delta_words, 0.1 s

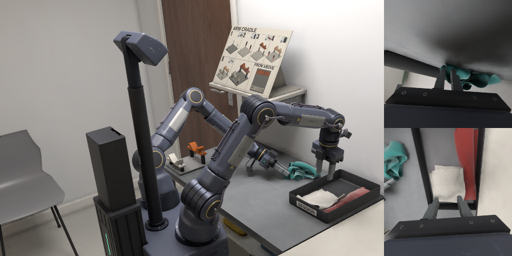R 417 772 1426, -7 99 12, 52 14 -84, 44. L 325 884 1673, 75 53 -40, 36 18 91, 13. Base. Camera 913, -4 35 93, 99 11 0

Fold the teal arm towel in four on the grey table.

R right 0 L right 0 tipaway 0 open 3 B500500500
